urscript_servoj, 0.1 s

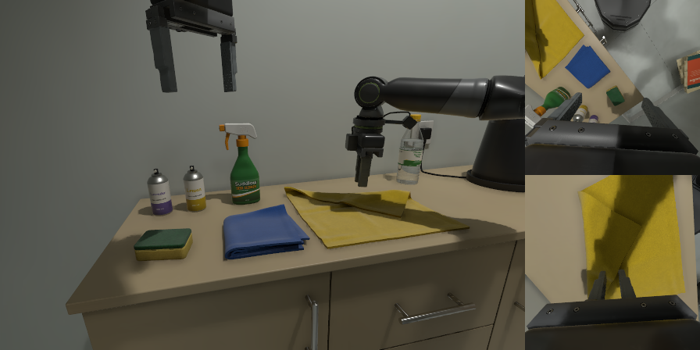R joints 6 27 90 26 -93 -27, 447 -400 78, 6 -1 -100, -47 88 -4, 22. L joints 58 -19 61 -5 -116 26, 598 -42 309, 0 0 -100, 0 100 0, 110. Torso joints 884. Camera 299 244 286, 55 -79 -29, -83 -56 -4
servoj([0.1130, 0.4726, 1.5644, 0.4571, -1.6146, -0.4698]) # right
rq_move(204) # right
servoj([1.0114, -0.3376, 1.0606, -0.0883, -2.0258, 0.4557]) # left
rq_move(0) # left
set_torso([0.884])

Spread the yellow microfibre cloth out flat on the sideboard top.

servoj([0.0090, 0.4955, 1.6461, 0.4913, -1.6200, -0.3948]) # right
servoj([1.0117, -0.3374, 1.0594, -0.0882, -2.0247, 0.4557]) # left
